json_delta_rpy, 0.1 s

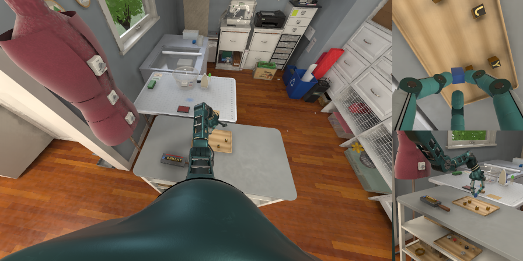R 623 -8 830, 1 0 -100, -58 82 -1, 22, tips 0 -17 153, 16 9 156, -19 11 153. Base. Camera 102 10 1551, 57 8 -82, 14 -99 0

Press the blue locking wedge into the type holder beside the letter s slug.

{"arm": {"position": {"x": -4.8, "y": 5.4, "z": -0.3}, "rotation": {"roll": 0.0, "pitch": 0.3, "yaw": 0.3}, "grip": 0.05}}
